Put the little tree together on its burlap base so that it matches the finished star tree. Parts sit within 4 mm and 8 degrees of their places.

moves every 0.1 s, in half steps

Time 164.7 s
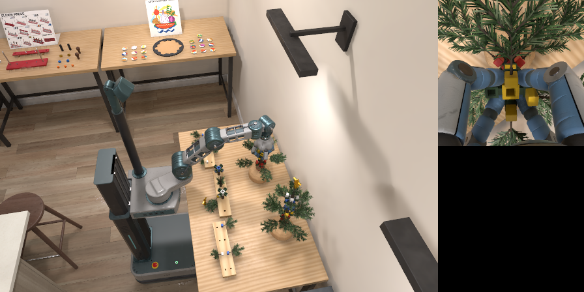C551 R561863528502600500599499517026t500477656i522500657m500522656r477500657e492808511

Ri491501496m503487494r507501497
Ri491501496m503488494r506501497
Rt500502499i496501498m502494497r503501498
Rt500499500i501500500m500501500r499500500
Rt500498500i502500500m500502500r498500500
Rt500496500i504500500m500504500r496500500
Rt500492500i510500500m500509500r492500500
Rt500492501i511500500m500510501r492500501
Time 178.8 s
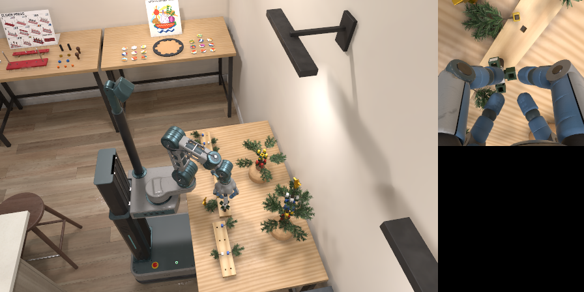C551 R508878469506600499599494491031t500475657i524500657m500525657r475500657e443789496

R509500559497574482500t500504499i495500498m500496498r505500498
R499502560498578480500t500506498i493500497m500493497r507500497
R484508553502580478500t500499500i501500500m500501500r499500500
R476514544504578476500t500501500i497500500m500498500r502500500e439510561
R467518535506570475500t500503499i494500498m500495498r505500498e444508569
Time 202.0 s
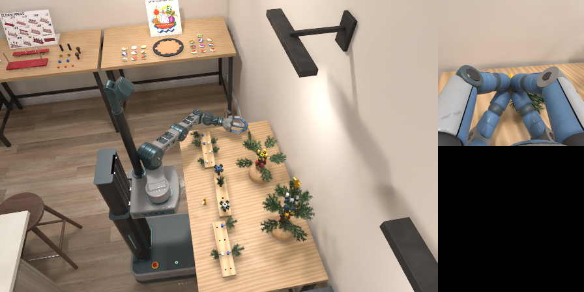C551 R543892610598514484479561424008t500486656i513500656m500512656r488500656e433869579

R500502500514500497500
R500504500526502496500
R500504500530504496500e500504500
R500504502526504496500e504494506
R502502500516502497500
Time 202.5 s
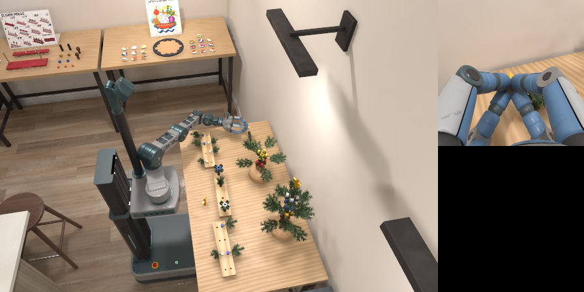C551 R543892610598514485479574436008t500486656i513500656m500512656r488500656e433870579

hold
hold
hold
Rt500499501i500500499m500500499r500500499
R498498498502502502500t500495501i505500500m500505501r495500500
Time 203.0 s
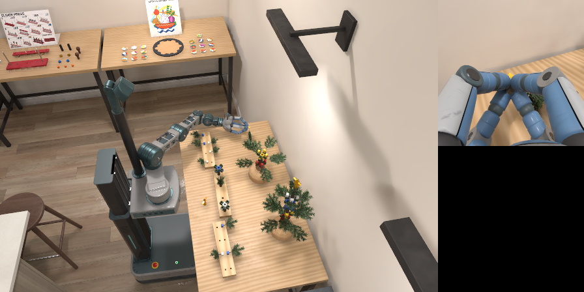C551 R543893610598514485480577439008t500486656i513500656m500513656r488500656e433870578

R492500499t500491501i510500501m500510501r490500501
R488502501t500491501i511500502m500511502r489500502
R482502502
R478504502
R474508502r498500500
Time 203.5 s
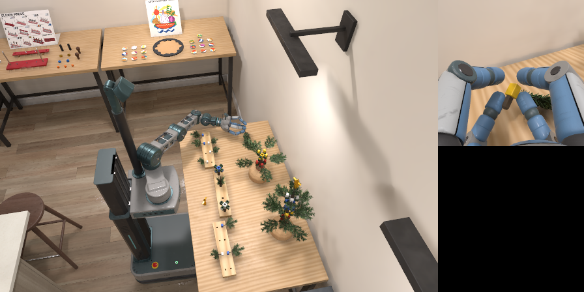C551 R539893611598515484479577440030t500476658i524500658m500524657r476500658e431870579

R470510504
R470508504
R468506505
R466500505
R464492505
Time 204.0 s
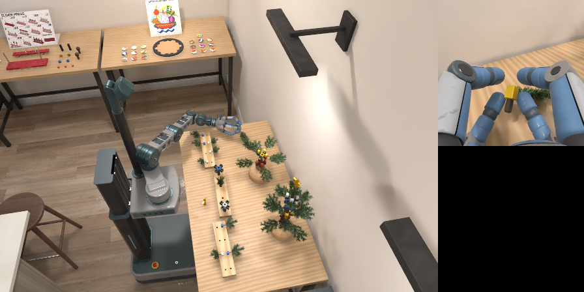C551 R530895612598515484479577440030t500475658i524500658m500524657r476500657e425871579

R464482505
R466472501
R474450500
R482434498
R492452497
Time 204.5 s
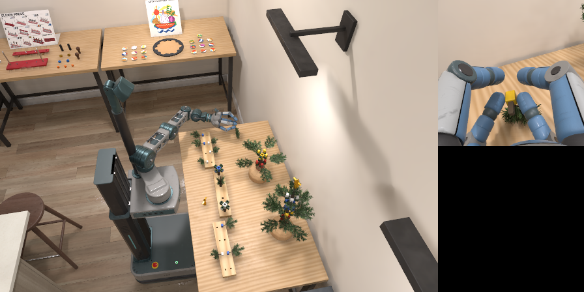C551 R523883612598515484479577440030t500475658i524500658m500524657r475500657e418865578

hold
hold
hold
hold
R500482502t500501500i498500500m500499500r501500500
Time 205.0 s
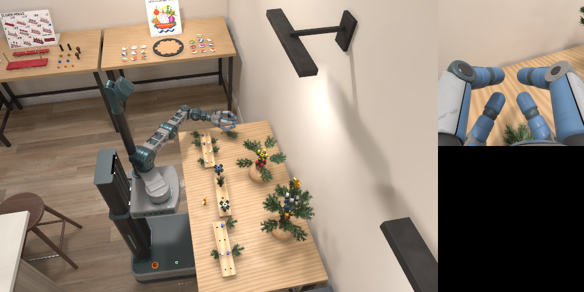C551 R523882612598515484478577440030t500475658i524500658m500524657r476500657e418864578

R502466504496500502500t500503499i494500498m500495498r505500498
R500466504487496509500t500501500i499500500m500499500r501500500
R498474502475494518500
R494480501462490527500r499500501
R492486501453486534500
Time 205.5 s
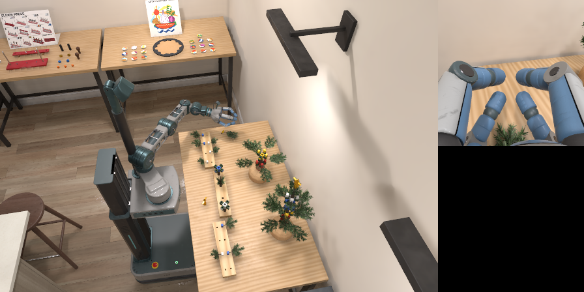C551 R523876613595526485472558423027t500477657i522500657m500523657r477500657e418855577

R490490501449482538500
R490490501449480538500
R492492501451476538500
R492494499453474538500
R492494499453470538500
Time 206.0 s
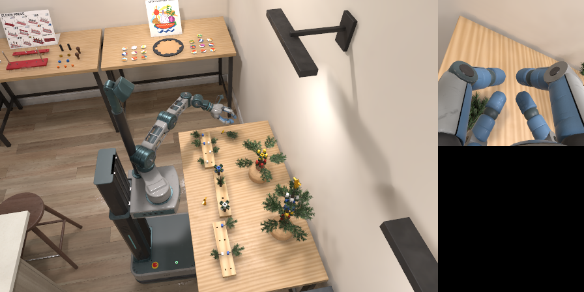C551 R520874613585551486480508402027t500477657i523500658m500523657r477500658e420839576

R492496501455468540500
R494498501457466540500
R494498501459462538500
R494498501461458537500
R492498501463456537500
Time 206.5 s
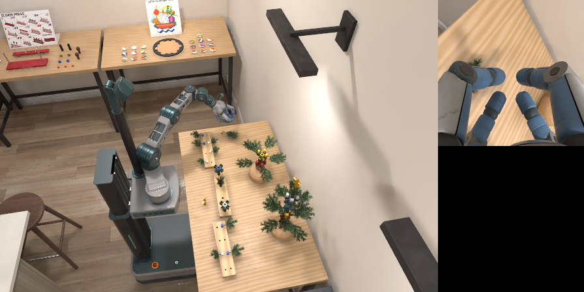C551 R517874614568572489518468407027t500477657i523500658m500523657r477500658e427826575

R494500499467456537500
R494502501469454537500
R494502499471450537500
R494504499473448536500
R494504499477448536500
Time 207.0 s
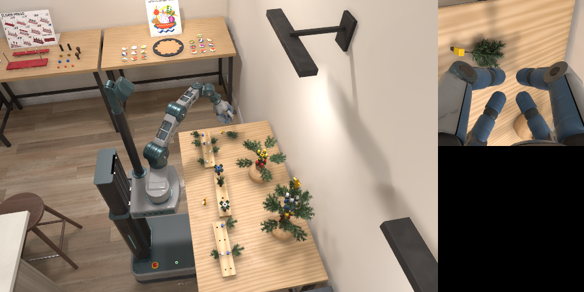C551 R514876614546588492567459438027t500477657i523500658m500523657r477500658e437818572

R496504500481446536500
R496506500483444536500
R494508501485444535500
R494508502489442533500
R496508502493442533500
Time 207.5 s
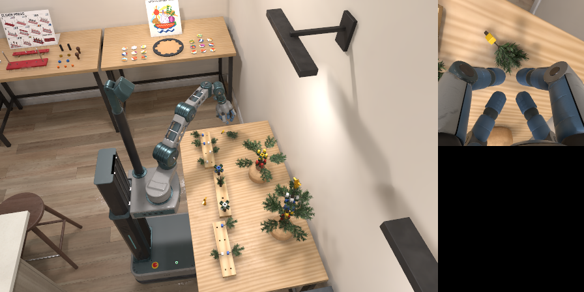C551 R512878614520598495597479487028t500477657i523500658m500523657r477500658e450815569

R494510501497442532500
R496514500501440534500e536540499
R496516502503440532500e535574509
R496520502506440530500e542598519
R496522500508444527500
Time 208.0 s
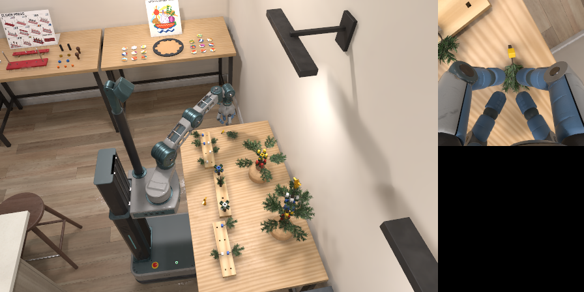C551 R509882614493600500591506541028t500477657i523500658m500523657r477500658e460827569

R494526501510450525500e551586514
R496530500508462519500e541560507
R498528498507476513500e528538504
R498518498505488508500
hold
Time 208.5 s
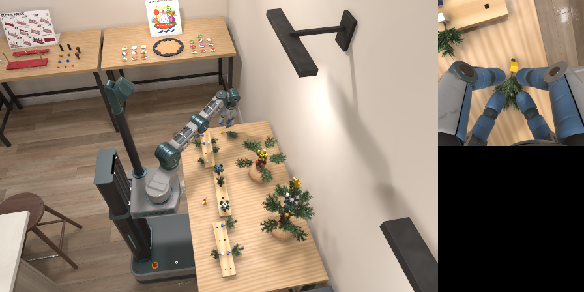C551 R508887614480598502576514563028t500477657i523500658m500523657r477500658e468841571

hold
hold
R502490500502506500500
R502486498504512502500
R502502496508522505500e502506496
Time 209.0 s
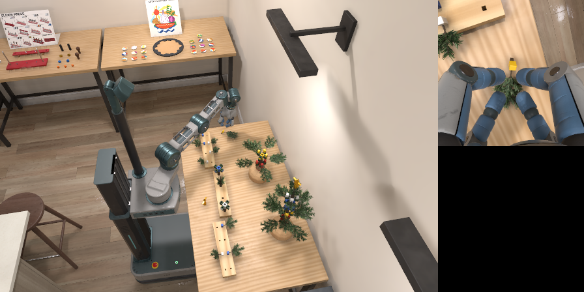C551 R508886614479598506580513558028t500477657i523500658m500523657r477500658e469841570

R500524498511528507500
R502536498508524505500e504528502
R502534496506514503500e506522501
R502522496502506502500
hold
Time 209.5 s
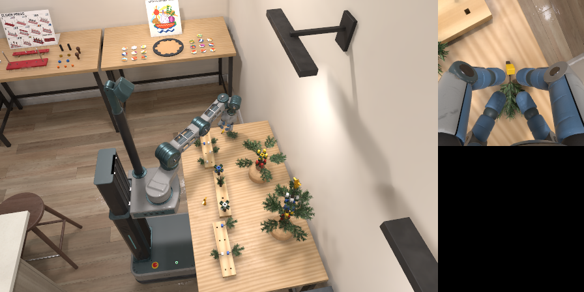C551 R509893614477596515588513546028t500477657i523500658m500523657r477500658e470847570

hold
hold
R492524503
R484548505e493526511
R481556510e495532512
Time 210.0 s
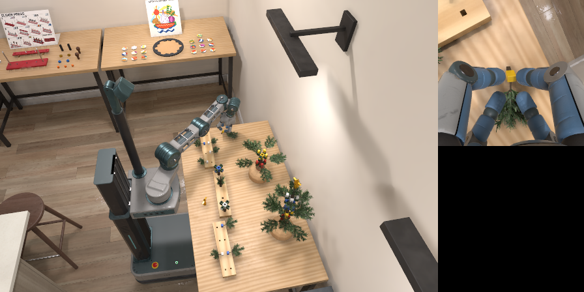C551 R506899615477596515588513547028t500477657i523500658m500523657r477500658e469850572

R487546509
R493534507
R496522504
R500512500
hold
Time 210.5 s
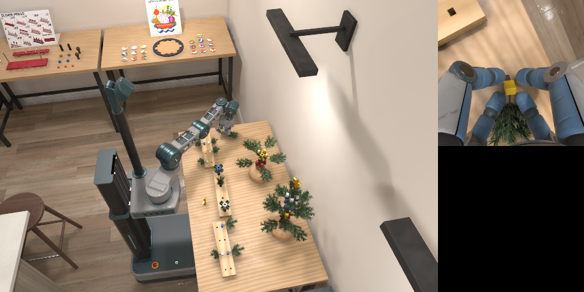C551 R505906616477596515588513546028t500477657i523500658m500523657r477500658e469856573

hold
hold
Rt500505500i495500500m500495500r505500500
hold
Rt500505500i495500500m500495500r505500500
Rt500505500i494500500m500495500r505500500
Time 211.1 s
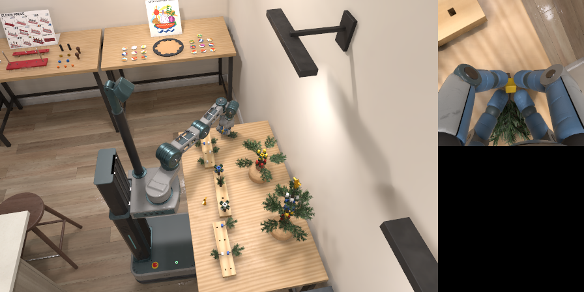C551 R505906616477596515588513547018t500482658i518500658m500519658r481500658e469857573

Rt500505500i495500500m500495500r505500500
Rt500501499i499500499m500499499r501500499
Rt500504497i493500496m500493496r507500496
Rt500508495i487500492m500486492r514500492
Rt500511494i483500490m500482490r518500490
Ri484500491m500483491r517500491
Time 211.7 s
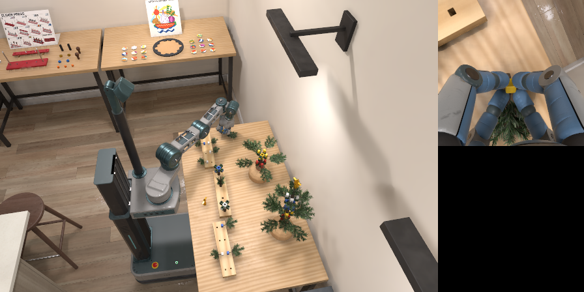C551 R505906616477596515587513547015t500484657i516500657m500517657r483500657e469857573

Rm500484492
Ri485500492
R500492500
R500480500
R500466498500502500500
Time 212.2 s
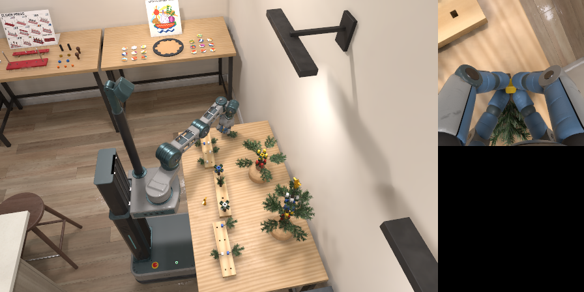C551 R505904616477596515588513546014t500484656i515500657m500517657r484500657e469855573

R499454492500506500500
R496444474496516498500
R490436449488530497500
R484432427484542497500e446410472
R483432415482550498500e437418461
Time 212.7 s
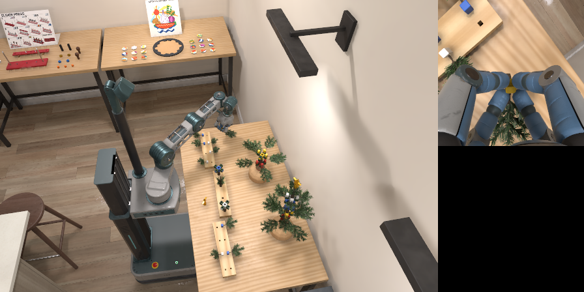C551 R503888604483598513597514522014t500484656i515500657m500517657r484500657e462837570

R480436405482556496500e434424453
R479440395481558494500e438424449
R479442391481560494500e439426445
R481442391483562493500e439428441
R483446395485560493500e445436442
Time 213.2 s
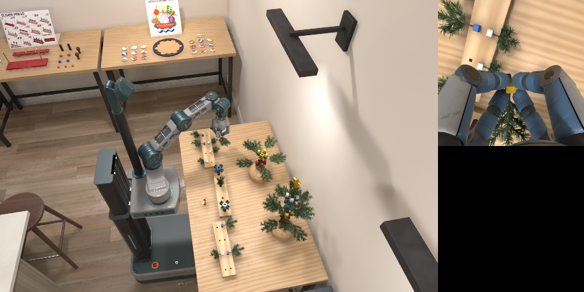C551 R498872577494600506594508467014t500484656i515500657m500517657r484500657e445819556

R484454399485556491500e447446448
R487468415487548493500e458458457
R489482441492534495500e472474472
R493496466496520498500e480490482
Re489496491
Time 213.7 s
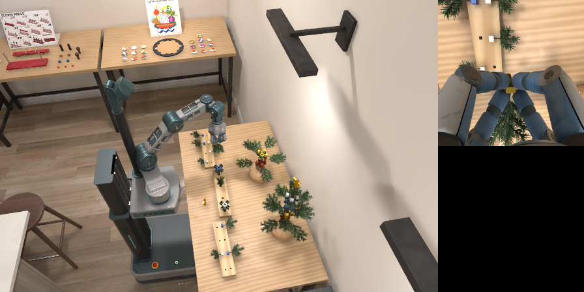C551 R496866560500600501579501439014t500484656i515500657m500517657r484500657e435810545

R500500496498502500500
R502500500t500509496m499483491
hold
hold
R500500500500504500500
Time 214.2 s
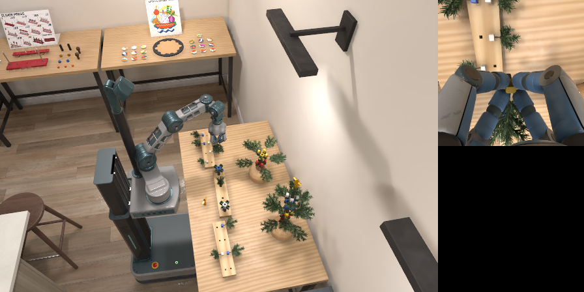C551 R496866560500600500579500439014t500484657i515500657m500517657r484500657e435810545

R500500500500508498500
R498500500500514498500
R496500498500518498500e494502499
R498500500500522498500e488500495
R498502500500524498500e485502487
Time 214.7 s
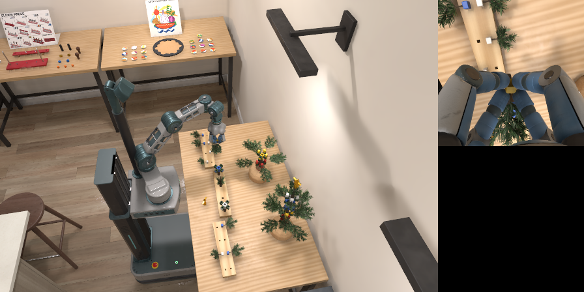C551 R495866560502600500568499427014t500484657i515500657m500517657r484500657e434811545

R496502500500526498500e483502487
R496502500500526498500e481502486
R496502502500526498500e483500487
R496504502500526498500e483500485
R498504502500524496500e478500480
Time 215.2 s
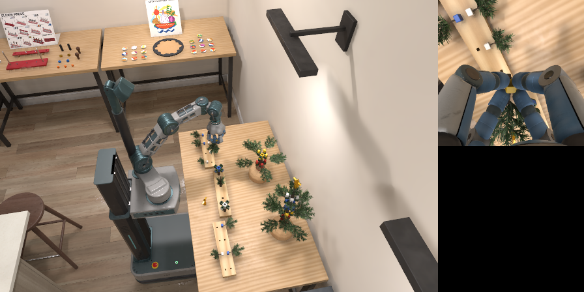C551 R494867561503600498549497413014t500484657i515500657m500517657r484500657e429811542

R496504502500524496500e478490476
R494504502500524498500e482480475
R496504504500524498500e484466479
R494504504500524498500e485458487
R493504507500524498500e488454495
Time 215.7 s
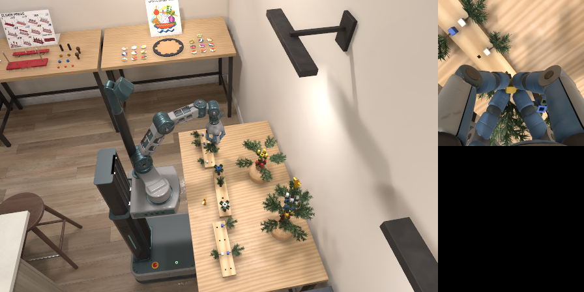C551 R493869562504600496529495404014t500484657i515500657m500517657r484500657e424804537

R491508507500526498500e490456499
R489512507500530498500e494460499
R487514507500532498500e498464498
R485516507498534498500e500470496
R481516508498536498500e500476496
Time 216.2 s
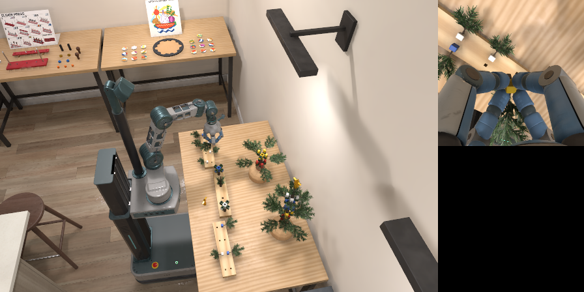C551 R490872564505600494503494400014t500484657i515500657m500517657r484500657e423794537

R475520510498538498500e499484494
R469522511498540498500e501486494
R469524509498540500500e501490492
R467524509498538500500e501492492
R466522507498534500500e499496494
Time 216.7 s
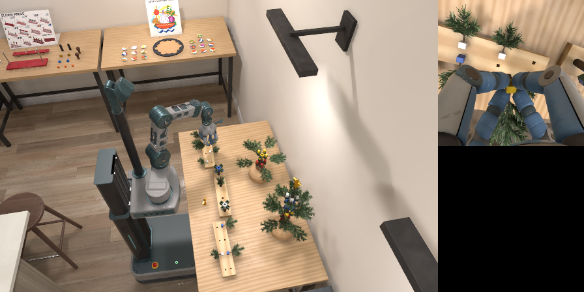C551 R481879566503599489465491407014t500484657i515500657m500517657r484500657e423790535

R470520506498528500500e499496494
R474516504498522500500i486501493m499483491r516501491e499496494
R480512502500518500500e499498494
R486508501500514500500e500500496
R492504501
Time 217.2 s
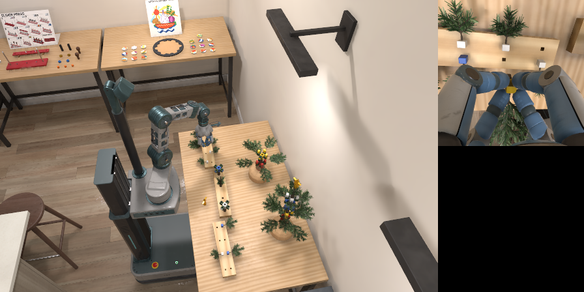C551 R475883567502599488449490414014t500484657i515500657m500517657r484500657e422790534

hold
R500500500500500502500
R500500498
hold
R500502500
